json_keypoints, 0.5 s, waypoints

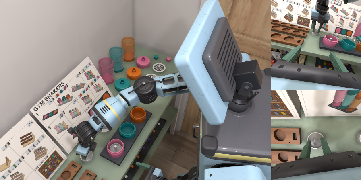R 574 20 35, 17 -2 -99, -9 -100 0, 32. L 329 89 59, 90 -29 -31, -31 -95 0, 96. Base. Camera 228 531 1106, 13 -66 -74, -98 -20 0
{"right": {"points": [554.4, 22.3, 152.8, 576.8, 46.3, 34.5, 572.1, -6.0, 34.6]}, "left": {"points": [220.2, 124.5, 96.7, 310.8, 34.2, 59.5, 346.5, 144.6, 59.1]}, "base": [0.0, 0.0, 0.000]}

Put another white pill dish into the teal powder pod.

{"right": {"points": [554.0, 22.2, 153.1, 575.4, 31.6, 34.8, 573.3, 8.8, 34.8]}, "left": {"points": [220.2, 124.4, 96.9, 310.9, 34.0, 59.8, 346.5, 144.4, 59.5]}, "base": [-0.2, 0.0, 0.000]}
